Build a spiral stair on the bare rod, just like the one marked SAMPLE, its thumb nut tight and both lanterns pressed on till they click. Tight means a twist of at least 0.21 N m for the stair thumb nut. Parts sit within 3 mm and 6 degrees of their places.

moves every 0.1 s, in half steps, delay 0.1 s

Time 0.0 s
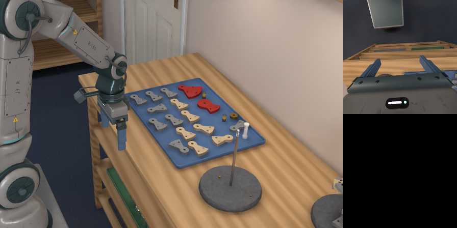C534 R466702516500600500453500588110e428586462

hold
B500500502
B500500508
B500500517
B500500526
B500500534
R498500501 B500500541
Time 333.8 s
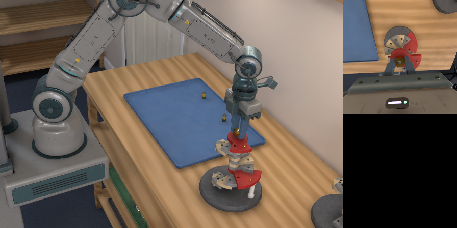C534 R556701524500600500546500411027e479602534

R500500500500498500497
hold
R498500501500496500500
R500500500500474500497
R500500500500446500500
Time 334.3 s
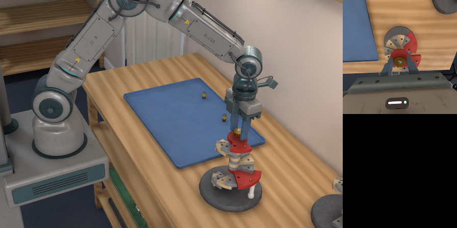C534 R557701524500600500547500412038e479602534

R500500500500420500500
R500502500500402500500e497498471
R500500500500394500500
R499500498500394500500
R500500500500394500500
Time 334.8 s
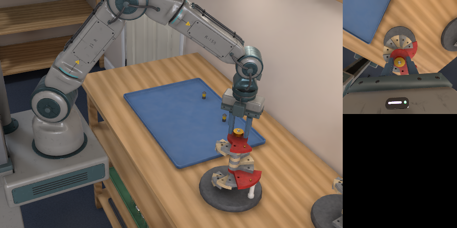C534 R556701524500600500595500467035e479601528

R500500500500394500500
R500500500500394500500
R498500501500394500500e498504469
R500500500500394500500
R501500497500394500500
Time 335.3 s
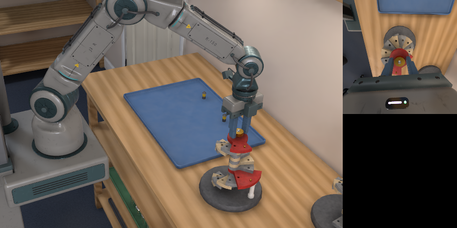C534 R556701524500600500579500561035e478602522

R500498500500392500500
R498498501500392500500
R498500501500394500500
R500500500500394500500e502510467
R501500502500394500500
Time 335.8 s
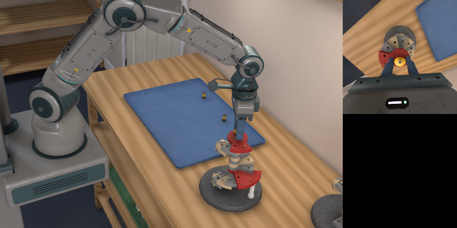C534 R556701523501600500492500600035e478603515

R502500499500394500500
R500500500500394500500
R500500500498394501500
R499500498498394501500e502514464
R500500500500394500500
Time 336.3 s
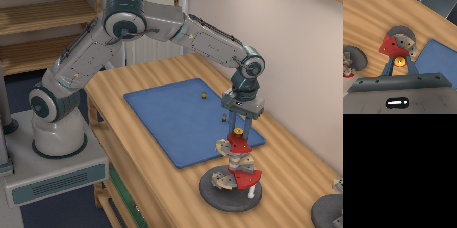C534 R557701523500600500412500548035e478606506

R499502498500394500500
R500500500500392500500
R501500502500392500500
R500500500500396500500e504522463
R500500500500412500500
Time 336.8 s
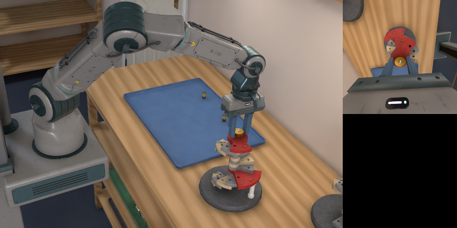C534 R557701523500600499412500452035e479610497

R500500500500432500500
R498500501500462500500
R498502501
hold
R500502500500500500497
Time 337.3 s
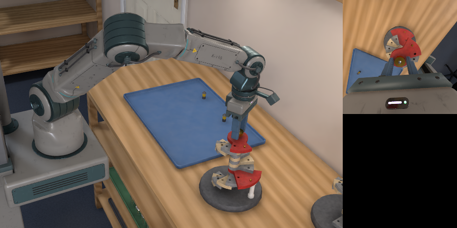C534 R557701523500600499447499415035e479613492

R500500500
R500500500500500500497
hold
R500500500500500500497
hold
R500500500500504500500
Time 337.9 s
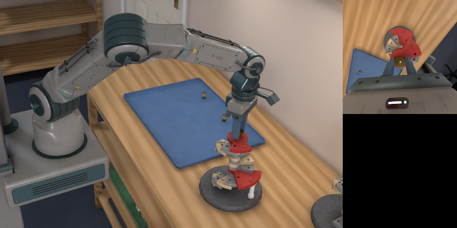C534 R557701523500600499447499415029e479613492

R500500500500526500500
R500500500500554500500
R500500500500580500500
R498498501500598500500
R500498500500606500500e496482530
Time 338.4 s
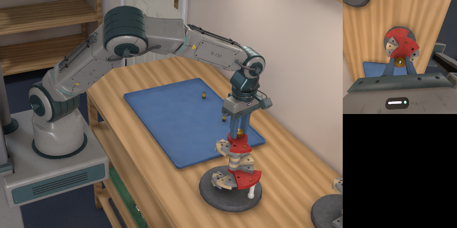C534 R557701523500600500415500447029e479611496

R500498500500606500500
R500498500500606500500
R500498500500606500500
R500498500500606500500
R501498502500608500500
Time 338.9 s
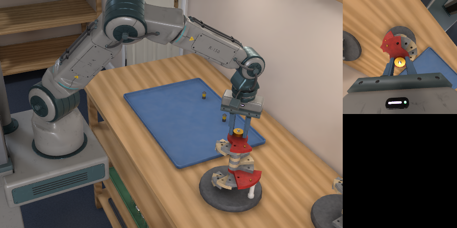C534 R557701523500600500409500542029e478606505

R501498502500608500500e500490528
R501498502500606500500
R500498500500606500500
R500498500500606500500
R500498500500606500500
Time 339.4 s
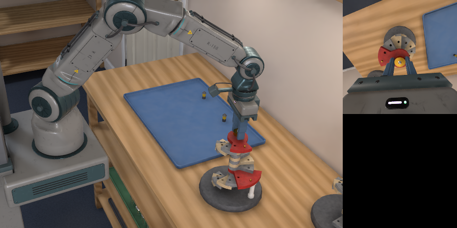C534 R556701523500600501486499599029e478603513

R500498500500606500500e500496523
R500498500500608500500
R500498500500608500500
R500498500500606500500
R500498500500606500500
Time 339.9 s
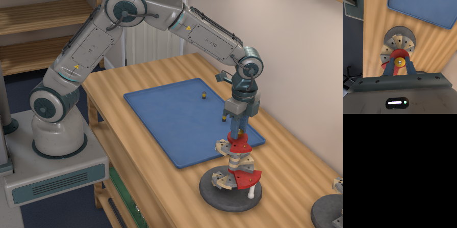C534 R555701523500600500575499566029e478602520

R502498499500606500500
R502498499500606500500e503498521
R502498499500606500500
R502498499500608500500
R502498499500608500500
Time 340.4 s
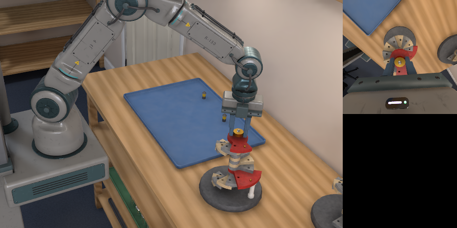C534 R556701524500600500596500474029e479601527

R502498499500604500500
R502498499500588500500
R502498499498568501500e500502512
R502498499498540501500
hold
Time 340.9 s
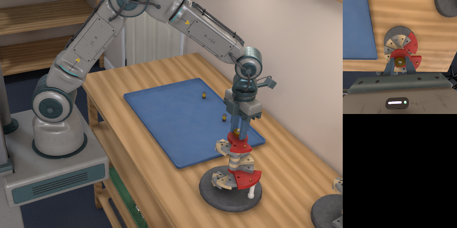C534 R556701524500600500549500413029e479602533

hold
hold
R502498499499498498506
hold
hold
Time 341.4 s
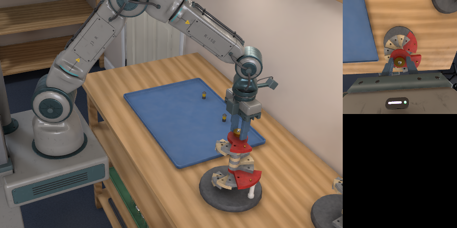C534 R557701524500600499546499411035e479602533

R498500501
R498500501500484500500
R498500501500460500500
R500500500501434502500
R500500500501410502500
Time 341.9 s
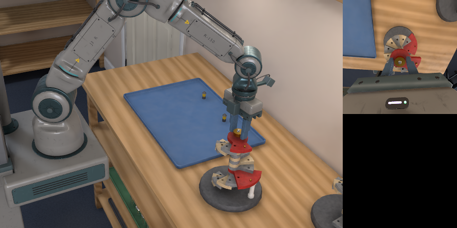C534 R556701524500600499563499422035e479602533

R499500498500398500500
R499500498500394500500
R500500500500394500500e498500469
R500500500500394500500
R499500498500394500500
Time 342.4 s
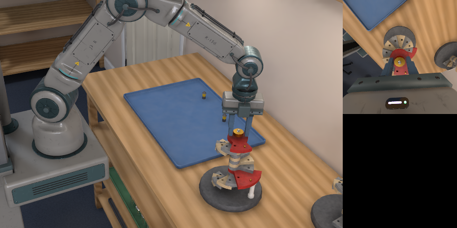C534 R556701524500600500600500506035e478602526

R500500500500392500500
R501500502501392502500
R500500500501394502500
R500500500500394500500
R498500501500394500500e497504467
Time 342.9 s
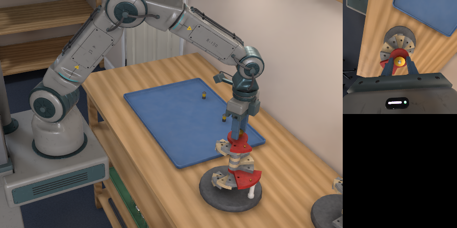C534 R556701523500600500549500587035e478602520

R500500500500394500500
R501500497500394500500
R500500500500394500500
R498500501500394500500
R500500500500392500500
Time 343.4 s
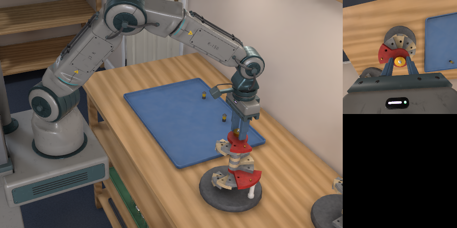C534 R556701523500600500455500589035e478604512

R502500499500392500500e502514464
R500500500500394500500
R500500500500394500500
R501500502500394500500
R500500500500394500500
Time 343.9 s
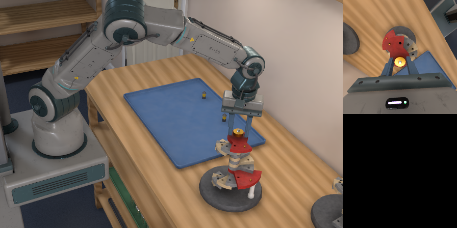C534 R557701523500600500401500510035e478607503

R499500498500394500500e503520461
R500500500500394500500
R500500500500404500500
R500500500500420500500
R498500501500446500500
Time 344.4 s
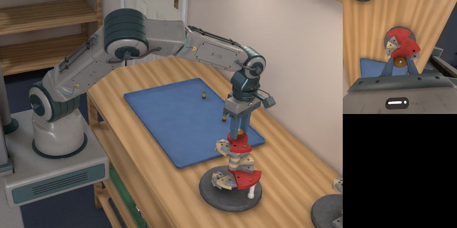C534 R557701523500600500433500426035e479612494

R501498502500476500500
R501498502500494500500
hold
hold
R500500500500500500497
hold
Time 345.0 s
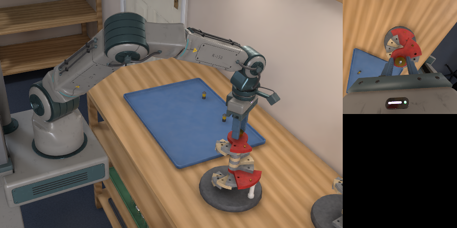C534 R557701524500600500447500415035e479613492

R500500500500500500497
hold
R501500502500500500497
hold
R500500500500504500500
R500500500500526500500
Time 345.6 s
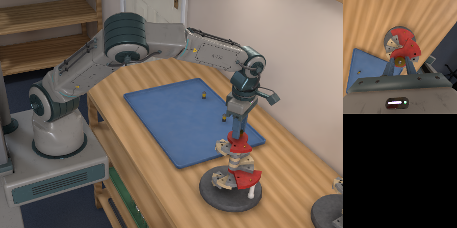C534 R557701523500600500447500415029e479613492

R500500500500554500500
R500500500500580500500e496486521
R501500502500598500500
R501500502500606500500
R501500502500606500500
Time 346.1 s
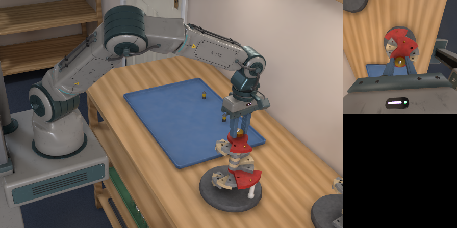C534 R557701523500600500410500456029e479610497

R501500502500606500500
R501498502500606500500e499486531
R501498502500606500500
R501498502500608500500
R500498500500608500500
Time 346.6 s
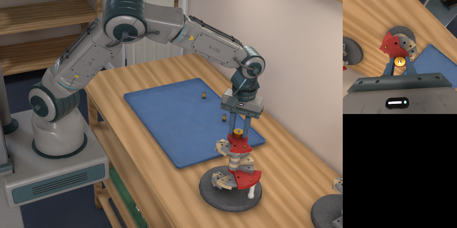C534 R556701523500600501414499551028e478606506

R502500499500606500497
R502500499498606501500e501494525
R500498500498606501500
R500498500500606500500
R500498500499606498500
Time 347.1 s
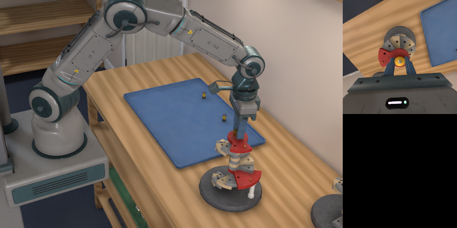C534 R556701523500600500496500600027e478603514

R500498500500608500500
R500498500500608500500
R500498500500606500500
R502498499500606500500e500498521
R500498500500606500500
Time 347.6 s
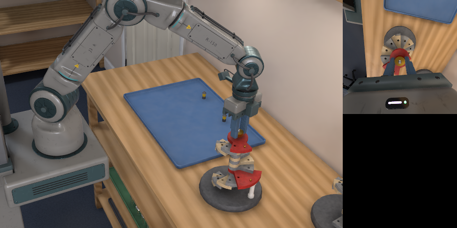C534 R556701523500600500581500558027e478602522

R500498500500606500500
R500498500500608500500
R500498500500608500500
R500498500498606501500e500500521
R501498502498604501500
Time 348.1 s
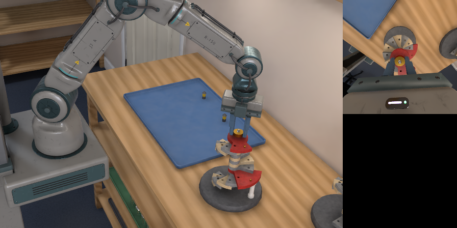C534 R556701524500600500593500464027e478601529

R501498502500590500500
R503498501499568498500
R503498501499538498500
hold
R502498499500502500500
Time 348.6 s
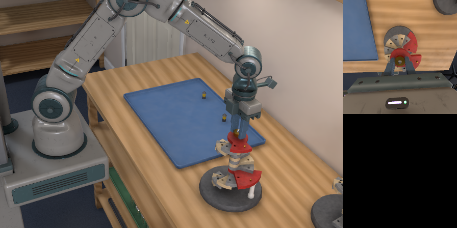C534 R556701524500600500547500412027e479602533

hold
hold
R503498501500498500508
hold
hold
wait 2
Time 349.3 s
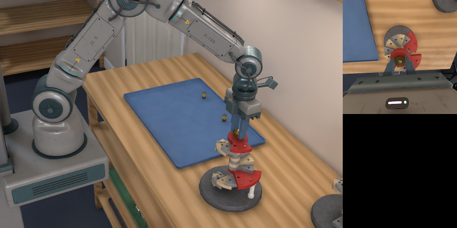C534 R556701524499600499546500411027e479602534

hold
R497500499500494500500
R497500499500472500500
R499500498500446500500
R500500500500422500500
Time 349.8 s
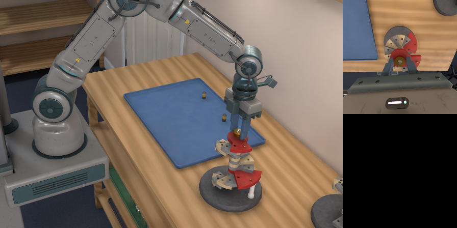C534 R556701524500600500554500416035e479602533

R500500500500404500500
R500500500500394500500
R500500500500392500500e497500467
R500500500500394500500
R499500498501394502500
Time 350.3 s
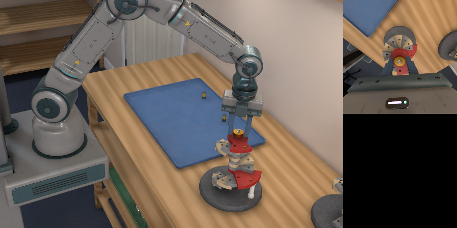C534 R556701524500600499599500487035e478601527

R500500500501394502500
R500502500500394500500
R500502500500394500500
R500500500500394500500
R500498500500394500500e499504466
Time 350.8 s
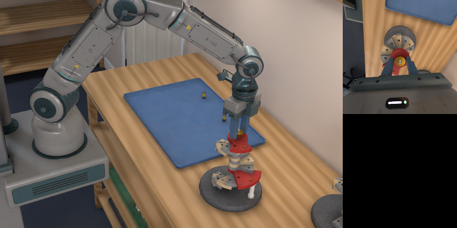C534 R555701523500600500566500575035e478602520

R498498501500392500500
R500500500501392502500
R501502502501394502500
R500500500500394500500
R499500498500394500500
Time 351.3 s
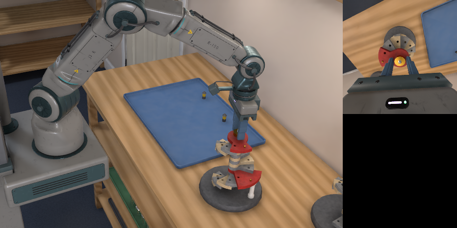C534 R556701523500600500473500596035e478604512

R500500500500394500500
R500500500500394500500e500514463
R500500500500394500500
R500500500500394500500
R501500502500394500500
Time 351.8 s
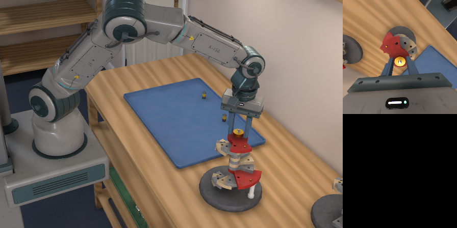C534 R557701522500600500405500530035e478607504

R500500500500394500500
R499500498500392500500
R500500500500396500500e503522461
R501500502500412500500
R500500500500432500500
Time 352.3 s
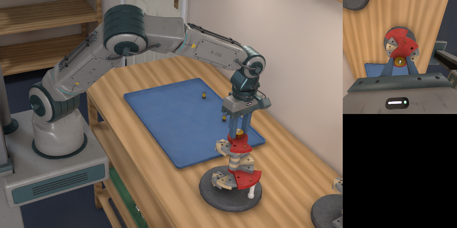C534 R557701523500600499422500437035e479611495

R500500500500460500500
hold
hold
hold
R498500501500500500497
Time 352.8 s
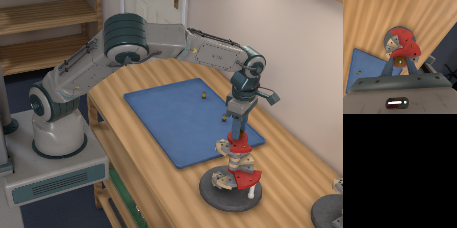C534 R557701523500600499447499415035e479613492

R500500500500500500496
R500500500500500500497
hold
R500500500500500500497
hold
R500500500500516500500
